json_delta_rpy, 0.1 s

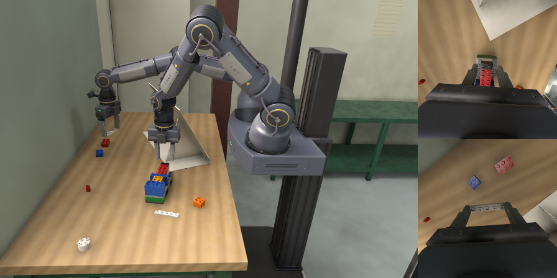R 683 -94 917, 0 0 -100, -38 -92 0, 79. L 434 108 900, -1 0 -100, -99 17 1, 44. Base. Camera 347 1070 1439, -7 -90 -43, -100 6 4

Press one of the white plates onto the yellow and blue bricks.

{"right": {"grip": 0.63}, "left": {"position": {"x": -0.5, "y": 14.3, "z": 0.9}, "rotation": {"roll": 0.0, "pitch": -0.2, "yaw": -0.1}, "grip": 0.50}}
